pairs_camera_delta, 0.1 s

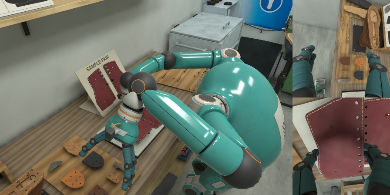R -75 117 1068, 2 81 58, 67 -44 60, 112, tips 0 -66 147, 12 62 148, -12 65 147. L -108 182 572, -42 89 16, -84 -45 31, 126, tips 0 75 145, 12 -74 147, -12 -74 147. Base. Camera 1611, 0 -81 -58

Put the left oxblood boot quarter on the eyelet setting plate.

R: position x=-8 y=+12 z=-10 rotation rx=+0.1 ry=+0.0 rz=+0.9 grip=-15 thumb thumb_x=+0 thumb_y=+32 thumb_z=+2 index index_x=+0 index_y=-21 index_z=+2 middle middle_x=+0 middle_y=-26 middle_z=+2 | L: position x=+0 y=+0 z=+0 rotation rx=+0.0 ry=+0.0 rz=+0.0 | base forward=+0 left=+0 turn_left=+0.0
